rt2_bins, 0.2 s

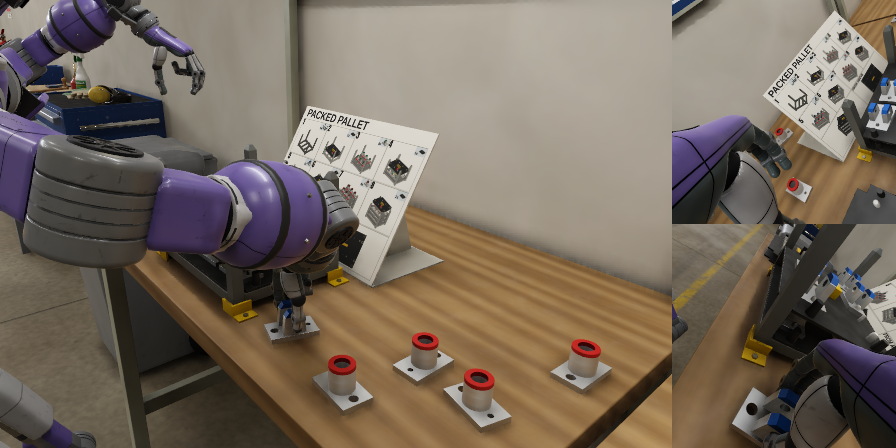R 453 -239 30, 0 -1 -100, 3 100 -1, 34, tips 15 22 124, 24 71 125, 6 71 125, -10 40 64. L 400 370 308, 0 0 -100, -96 30 0, 53, tips 15 -13 125, 24 -81 125, 7 -81 125, -10 -40 66. Base. Camera 230 -907 451, 38 85 -36, 91 -41 0

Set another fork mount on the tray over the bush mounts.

0 128 128 128 128 128 128 204 128 131 126 128 125 127 128 125 127 128 128 127 128 128 128 128 128 128 116 128 128 128 128 128 128 128 128 128 128 128 128 128 128 128
